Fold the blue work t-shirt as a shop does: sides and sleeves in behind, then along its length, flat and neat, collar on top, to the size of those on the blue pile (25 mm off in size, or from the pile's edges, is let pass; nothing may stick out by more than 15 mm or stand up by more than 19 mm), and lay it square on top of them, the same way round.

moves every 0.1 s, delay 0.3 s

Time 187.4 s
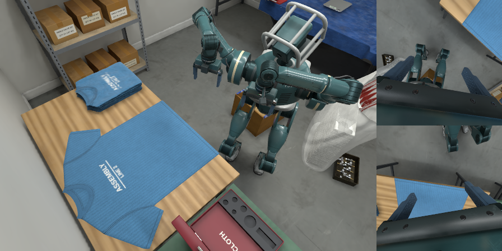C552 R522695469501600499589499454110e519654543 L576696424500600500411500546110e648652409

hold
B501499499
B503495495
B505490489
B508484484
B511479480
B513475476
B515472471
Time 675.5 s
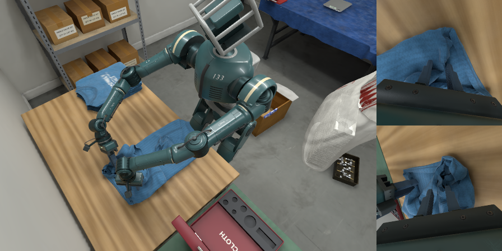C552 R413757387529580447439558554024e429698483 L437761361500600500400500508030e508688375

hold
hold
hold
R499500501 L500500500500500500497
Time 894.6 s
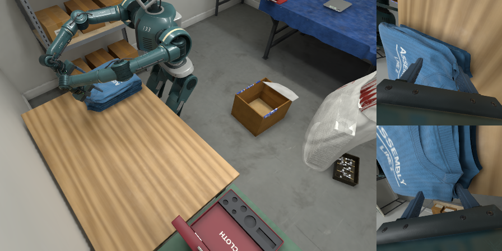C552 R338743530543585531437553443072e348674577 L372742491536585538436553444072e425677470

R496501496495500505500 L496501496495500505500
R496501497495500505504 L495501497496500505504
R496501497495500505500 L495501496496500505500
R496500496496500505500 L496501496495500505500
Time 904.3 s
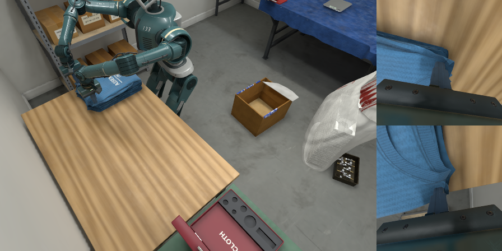C552 R332748528502600498424500435000e344663597 L369747486497600503424500435000e435662461

R498501498
R498501498 L498501498
L498501498
R499500498 L499501498
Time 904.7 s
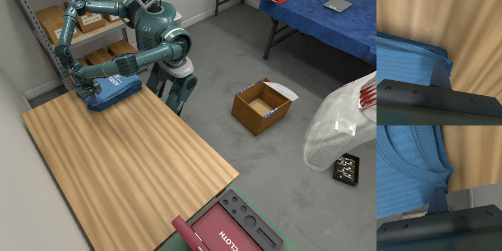C552 R331748527502600498424501435000e344663596 L369748485497600503424500435000e434662461

R499501498 L499501498
hold
hold
hold
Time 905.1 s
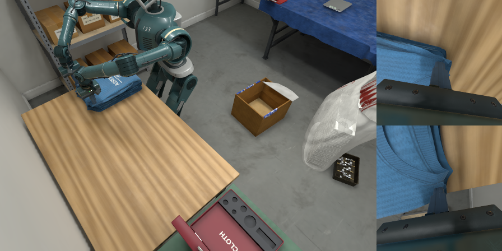C552 R331748526502600498424501435000e344663595 L368748484497600503424500435000e434662461

R499496499499500500500 L500497500
R499491500 L500492500500501499500
R501487502 L501486502
R504484505 L504483505
R510484510 L510485510
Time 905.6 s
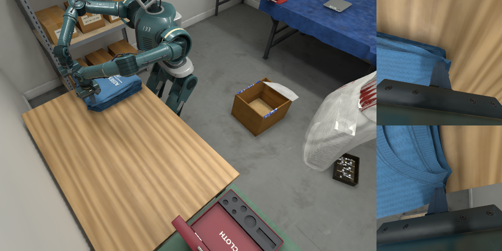C552 R330747526502600497424500435000e344663595 L368747484497600503424500435000e434662461

R516488515 L515489515
R518494518 L517494518
R517500518 L517499518
R513506514 L514506514
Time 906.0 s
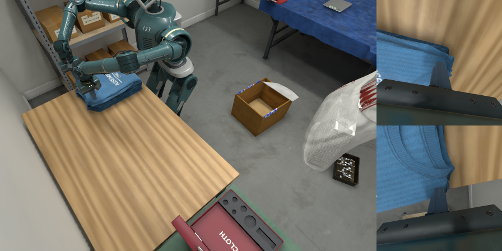C552 R334741529502600497424500435000e344660599 L371741487498600503424500435000e436658461

R509511510 L509511509500500500500
R505513505 L505513505
R502514502 L502513502
R501512501 L501511501
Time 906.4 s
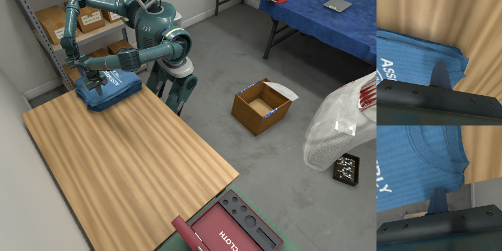C552 R340741536502600497424500435000e344658607 L378741494498600503424500435000e438655460

R500508500 L500508500
R499504499 L499504499
R498502498 L498502498
R497501498e501497497 L498501498
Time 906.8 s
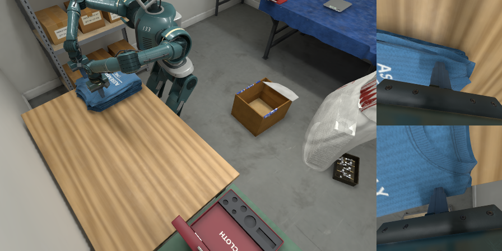C552 R341747537503600497424500435000e344660607 L379746495498600503424501435000e437657460

R497500497 L497500497
R497500496 L496500496
R496501496 L496501496
R496501497 L497501497
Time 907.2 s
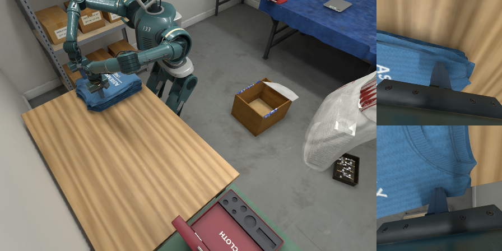C552 R340748536503600497424500435000e344660606 L378747494498600503424500435000e437658460

R497500497 L497500497
R497500496 L496500497
R496501496 L496501496
R496501496 L497501496
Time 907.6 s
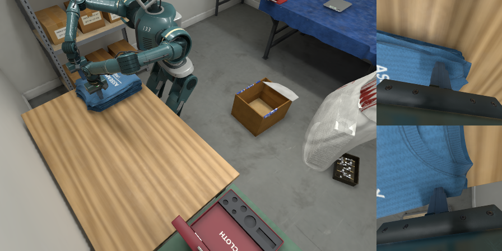C552 R339748535503600497424500435000e344660604 L377747493498600503424500435000e437659460

R497500497 L497500497
R498500498
hold
hold
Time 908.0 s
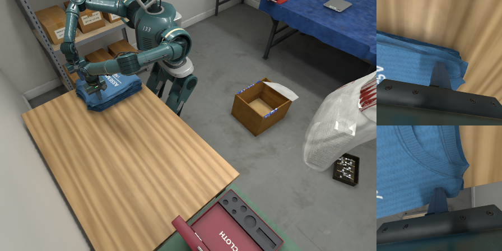C552 R337748533503600497424500435000e344661603 L375747491498600503424501435000e436660460

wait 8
L499500499
R499501498 L498501498e499497502
R498501497 L497501496
R497501497 L497500496499500501500
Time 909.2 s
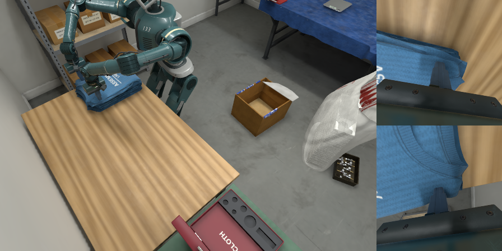C552 R337748533502600497424500435000e344661602 L375747491498600503424500435000e436660460

R497501497 L497501496
R497501496 L497501496
R496501496 L496501496
R496501497 L496501496
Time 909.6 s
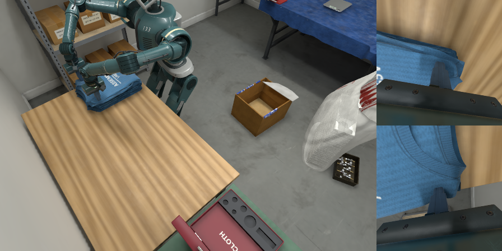C552 R336748532502600497424500435000e344661602 L374747490497600502424499435000e436659461

R497501497 L497501497
R497501496 L497500497
R496501496 L496500496
R496501496 L496501496
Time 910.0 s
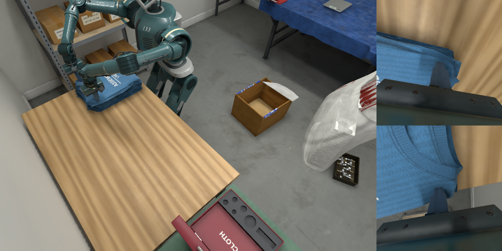C552 R335748530503600497424500435000e344662600 L372747488497600502424499435000e436660461

R496501497 L497501497
R497501497 L497501497
R497501496 L496501497
R496501496 L496501497
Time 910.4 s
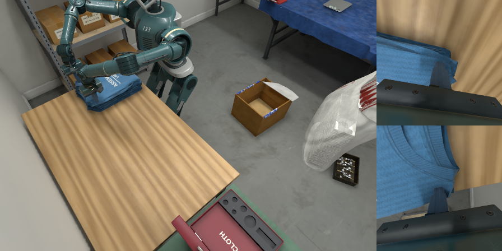C552 R333748529502600497424500435000e344662599 L371747487497600502424499435000e435661461

R496501496 L496501496
R497501497 L497500496
R497501497 L497500497
R496500496 L496501497
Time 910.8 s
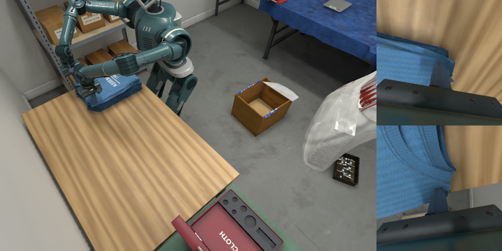C552 R332748527502600497424500435000e344663597 L369747485497600502424499435000e435662461

R496500496 L496501496
R496501496 L497501496
R497500497 L497500497
R498497498 L497497498
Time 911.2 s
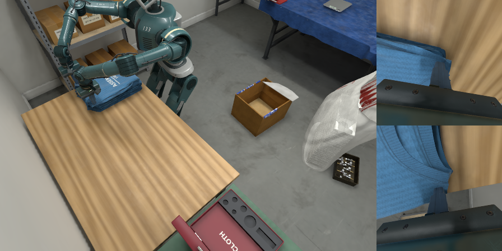C552 R331748526503600497424500435000e344664596 L368748484497600502424499435000e434662461

R498493499 L498493499
R499487499 L499487499
R500483500 L500482500
R502478502 L502478502
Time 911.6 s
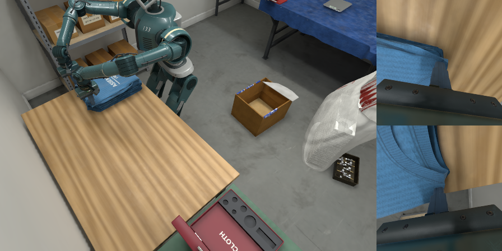C552 R329747525502600497424500435000e344664595 L367747483497600502424499435000e434663461

R502477504 L502477504
R502484503 L501484502
L501494501
R500500499
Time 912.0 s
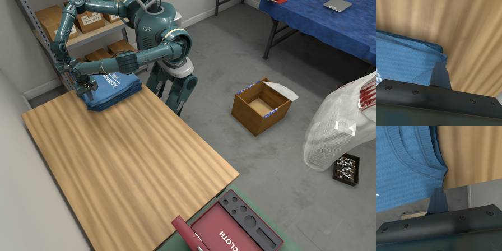C552 R330739525502600497424500435000e344661596 L367739483497600502424499435000e435659461

hold
R500499500 L500501499501499499518
R502496502 L499501497502499497500
R504492504 L498501496504500495530
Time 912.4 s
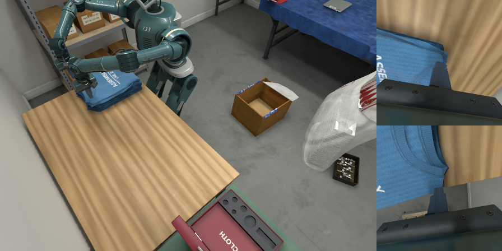C552 R330737526502600497424500435000e345659598 L367736484497600502424499435000e436657461

R504489505 L497501497505500493500
R504489506 L497503497506500493528
R504490506e502490507 L496506497506500493500
R504490506 L496508496506500493524
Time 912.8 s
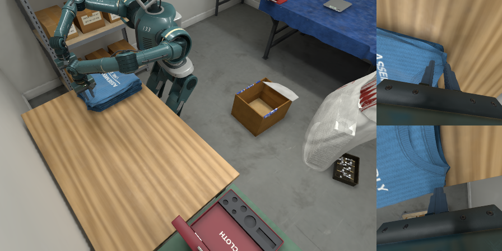C552 R331734527502600497424500435000e345658599 L367736482502600506424506435026e435659462

R505489505 L495510496506500493500
R505490506 L495513496506500493508
R504490506 L496516497506500494500
R504490505 L498517498505500495500
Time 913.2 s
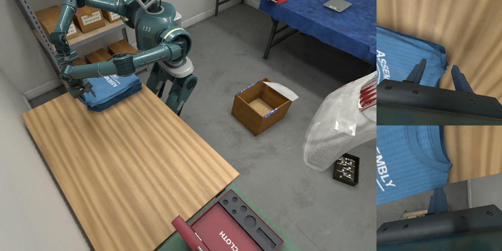C552 R333730529502600497424500435000e345654602 L365738481513598515426520436062e430665465

R505490505 L499516498
R505490506500500501500 L499514499
R504490506 L499511499500500500500
R504490505 L499508500
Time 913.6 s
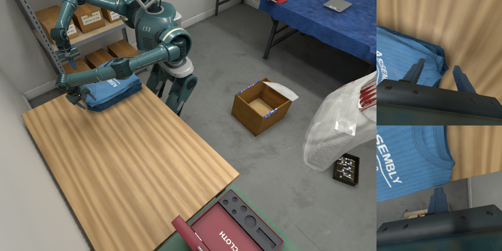C552 R335725531502600497424500435000e346652605 L363745480522595523428531438066e424675470

R503494503
R501498501 L500501500
hold
hold
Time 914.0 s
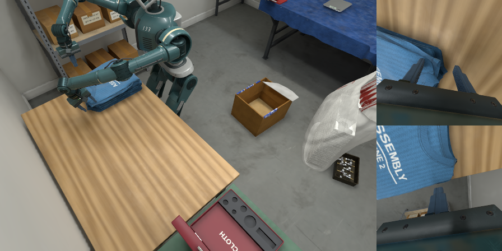C552 R337721534501600497424499435000e347650608 L363749480522595523428532438066e423678472

hold
hold
L500501500
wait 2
L500501500
hold
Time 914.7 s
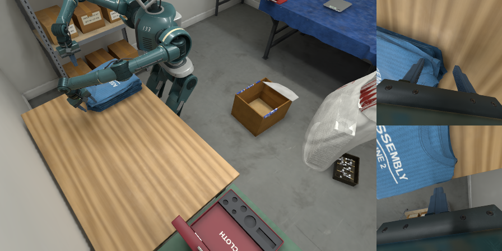C552 R337721534502600497424499435000e347650609 L363749479522595523428532438066e423678472

L500501500
L500501500
L499502499
L498501498
hold
L499501499
L498501498
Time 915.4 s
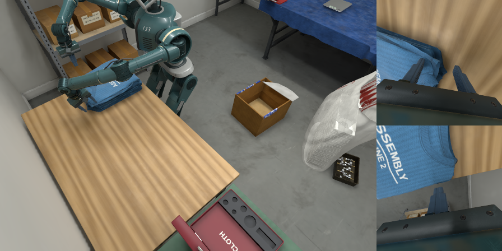C552 R337721534502600497424499435000e347650609 L363750479522595523428532438066e423679472

L498501498
L498501498
hold
L499500499
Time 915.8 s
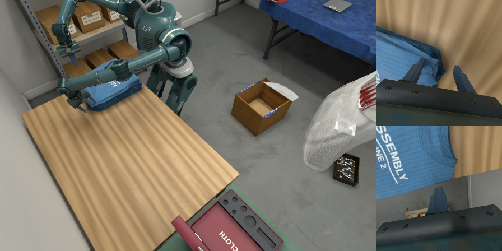C552 R337721534502600497424499435000e347650609 L362750479522595523428532438066e422680473

hold
hold
hold
L499501499
L498501498
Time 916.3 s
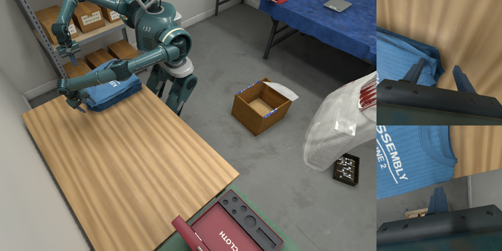C552 R337721534502600497424499435000e347650609 L362750478522595523428532438066e422680474

L498501498
L499501498
L499501498
L498501497
hold
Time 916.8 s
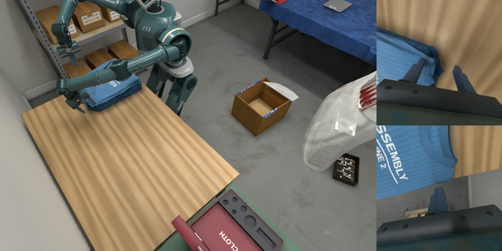C552 R337721534502600497424499435000e347650609 L361750478522595523428532438066e421681475

hold
hold
L500496500
L500491501499500501494
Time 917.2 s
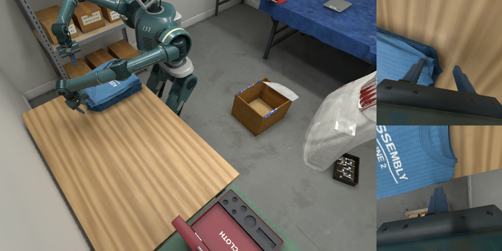C552 R337721534502600497424499435000e347650609 L360750477522595523428532438066e420682476

L501485502498500502500
L503480504497500504483
L504477507494500507500
L504476509492500509481
L504478511491500510500
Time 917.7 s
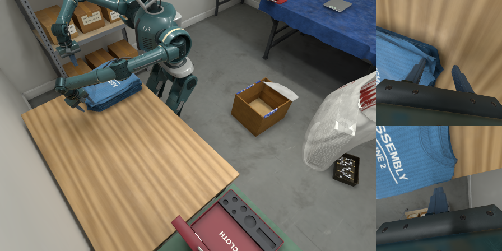C552 R337721534502600497424499435000e347650609 L361747477521595522428530438060e422678473

L503481512491500510486
L502484510493500509500
L501488507495500507500
L501494504497500504500
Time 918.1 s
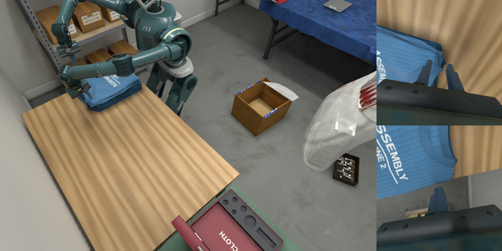C552 R337721534502600497424499435000e347650609 L363737481508599511425513435032e430665465

hold
hold
hold
L499500500500507500510
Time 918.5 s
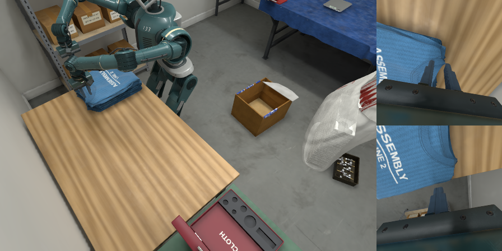C552 R337721534502600497424499435000e347650609 L363732484498600503424500435024e434657463

L498500501499515500500
L498500501499518499500
L499501501499517499500
L499501501499517500500
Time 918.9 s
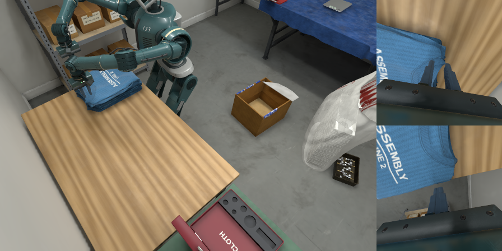C552 R337721534502600497424499435000e347650609 L363732484498600503422500438024e434657463

L499500500499518500500
L498500500499518500500
L498500501499517499500e498500503
L499500501499517499500
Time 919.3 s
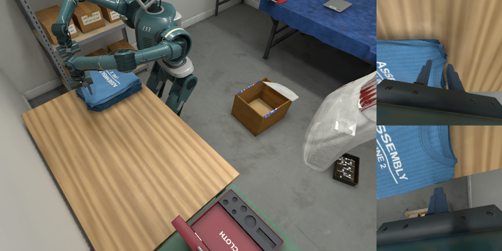C552 R337721534502600497424499435000e347650609 L363732485499600502408499460034e433659464

L499500501499517500500
L498500500500517500500
L498501500500517500504
L498502501499517500500
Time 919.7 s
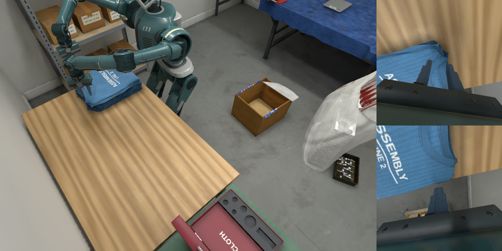C552 R337721534502600497424499435000e347650609 L362732485500600500401500486034e432660465

L499503501499517500500
L499503501500517500500
L498504500500517500500
L498504500500517500500
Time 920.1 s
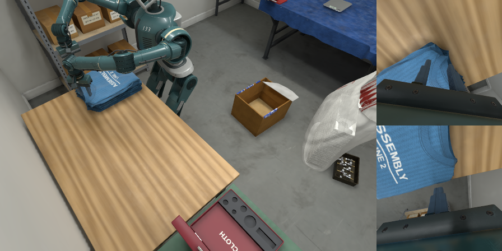C552 R337721534502600497424499435000e347650609 L361733485500600500401500512038e431661465

L499504501500517500500
L499504501500517500500
L498504501500517500500
L498504501500517500500
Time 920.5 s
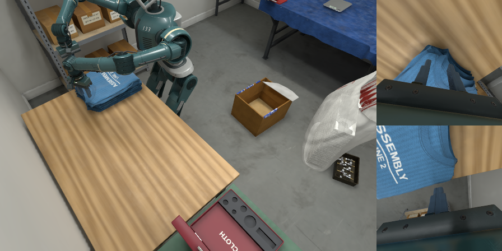C552 R337721534502600497424499435000e347650609 L361734485500600500407500537038e430663465

L498504501500517500500
L498504500500517500500
L499503500500516500500
L500502500500510500500
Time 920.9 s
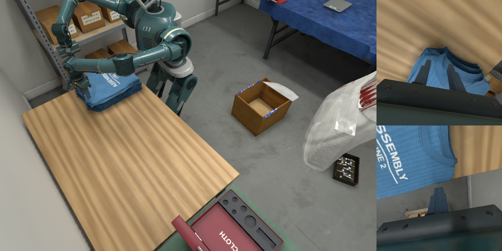C552 R337721534502600497424499435000e347650609 L360736486500600500420500560038e430665465

L500501500
hold
L500500500500500500500
L500501500
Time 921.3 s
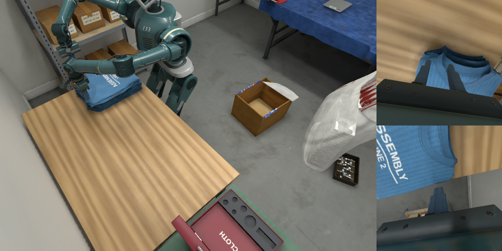C552 R337721534502600497424499435000e347650609 L359737486500600500435500576038e429667465

L499507501e497500503
L498514501
L498516501
L499515500
L499512500
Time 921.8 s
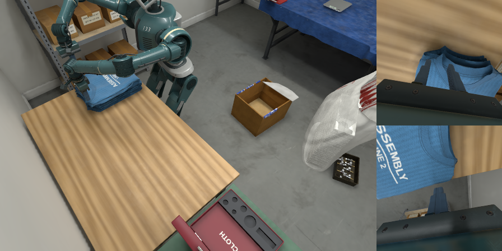C552 R337721534502600497424499435000e347650609 L359739486500600500435500576038e429667466

L500510500
L500506500
L500503500
hold
